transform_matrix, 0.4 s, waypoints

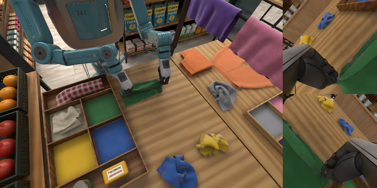R 534 36 811, 0 0 -100, 98 17 0, 0, tips 15 39 125, 22 47 125, 4 46 125. L 546 238 815, 0 0 -100, -99 13 0, 0, tips 12 -40 124, 21 -47 125, 5 -49 125. Base. Camera 889 -71 1379, -47 26 -85, 42 91 4
right matrix: -0.173 0.985 -0.001 0.534 0.985 0.173 0.003 0.036 0.003 0.000 -1.000 0.811; gripper: 0.000; thumb: 0.015 0.039 0.125; index: 0.022 0.047 0.125; middle: 0.004 0.046 0.125
left matrix: -0.134 -0.991 -0.001 0.546 -0.991 0.134 -0.003 0.238 0.003 0.000 -1.000 0.815; gripper: 0.000; thumb: 0.012 -0.040 0.124; index: 0.021 -0.047 0.125; middle: 0.005 -0.049 0.125
base: 0.000 0.000 0.000

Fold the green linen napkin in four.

right matrix: -0.173 0.985 0.002 0.545 0.985 0.173 0.004 0.035 0.004 0.002 -1.000 0.785; thumb: 0.018 0.066 0.112; index: 0.019 0.031 0.116; middle: 0.005 0.038 0.121
left matrix: -0.133 -0.991 0.002 0.559 -0.991 0.133 -0.002 0.238 0.002 -0.002 -1.000 0.787; thumb: 0.019 -0.066 0.113; index: 0.019 -0.031 0.117; middle: 0.005 -0.042 0.121
